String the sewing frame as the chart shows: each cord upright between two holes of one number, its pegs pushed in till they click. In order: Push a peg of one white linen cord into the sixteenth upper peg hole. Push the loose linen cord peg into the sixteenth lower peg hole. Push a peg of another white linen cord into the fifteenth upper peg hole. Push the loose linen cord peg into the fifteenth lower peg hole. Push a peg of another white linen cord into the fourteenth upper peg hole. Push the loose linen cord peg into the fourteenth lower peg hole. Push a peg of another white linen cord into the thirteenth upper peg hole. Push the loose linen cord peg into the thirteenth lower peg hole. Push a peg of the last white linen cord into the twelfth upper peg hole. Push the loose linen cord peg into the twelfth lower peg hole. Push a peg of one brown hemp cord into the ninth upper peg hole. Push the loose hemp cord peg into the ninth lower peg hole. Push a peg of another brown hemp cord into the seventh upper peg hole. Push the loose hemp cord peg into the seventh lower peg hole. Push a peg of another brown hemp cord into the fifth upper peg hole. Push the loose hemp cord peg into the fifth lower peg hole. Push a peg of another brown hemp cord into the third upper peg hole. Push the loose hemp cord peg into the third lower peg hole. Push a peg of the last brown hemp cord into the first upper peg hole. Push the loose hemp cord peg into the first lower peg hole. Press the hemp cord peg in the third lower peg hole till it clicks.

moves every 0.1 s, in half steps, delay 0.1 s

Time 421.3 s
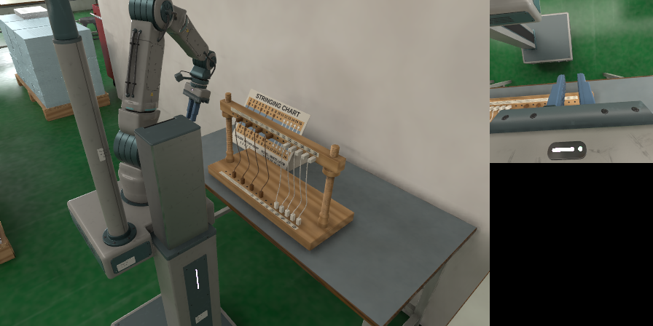C533 R442651569473594479436499577019e431543516

B577500499
B577500499
B578500499
B578500499
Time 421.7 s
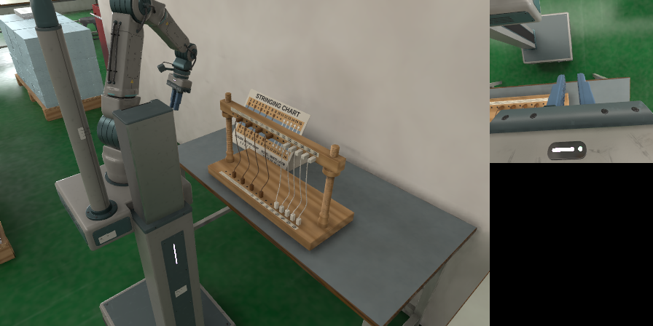C533 R424651591473594479436499577019e416543535

B577500499
B576500499
B575500499
B574500499
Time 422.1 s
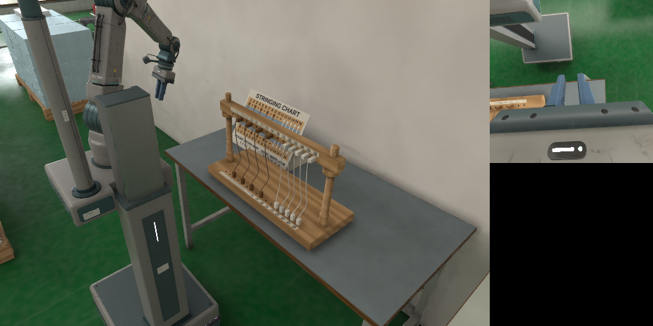C533 R401651619473594479437499577019e391543566

B573500499
B571500499
B568500499
B565500499
